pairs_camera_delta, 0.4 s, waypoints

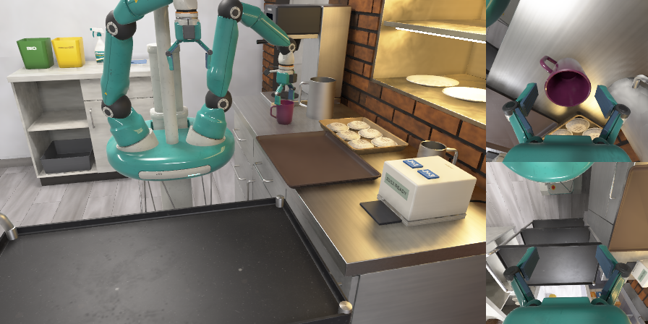R -158 -278 1077, 0 90 43, 98 -9 20, 96. L 180 -261 1566, 0 90 43, 62 -34 71, 96. Camera 535, 0 -90 -43

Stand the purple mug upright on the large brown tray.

R: position x=+0 y=+0 z=+0 | L: position x=+0 y=+29 z=+13 rotation rx=+0.1 ry=+0.0 rz=-0.2
